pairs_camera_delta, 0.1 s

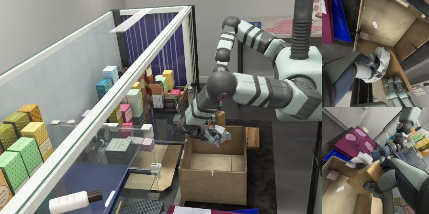R 238 49 1405, 11 92 38, -55 38 -75, 38, tips 15 13 104, 18 64 106, 3 63 105, -10 62 103. L 221 97 1374, 58 -39 71, -34 -91 -22, 0, tips 7 -39 102, 18 -39 104, 3 -46 109, -10 -38 103. Base. Camera 1093, -11 -88 -46

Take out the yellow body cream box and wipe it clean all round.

R: position x=+0 y=+0 z=+0 rotation rx=-0.1 ry=+0.1 rz=+0.0 grip=-15 thumb thumb_x=+1 thumb_y=+33 thumb_z=-10 index index_x=-1 index_y=-20 index_z=-5 middle middle_x=+0 middle_y=-10 middle_z=-2 ring ring_x=+0 ring_y=-4 ring_z=-1 | L: position x=+0 y=+0 z=+0 rotation rx=+0.0 ry=+0.0 rz=+0.0 thumb thumb_x=+8 thumb_y=-25 thumb_z=-14 index index_x=-2 index_y=+15 index_z=-8 middle middle_x=+2 middle_y=+17 middle_z=-9 ring ring_x=+0 ring_y=+0 ring_z=+0 | base forward=+0 left=+0 turn_left=+0.0
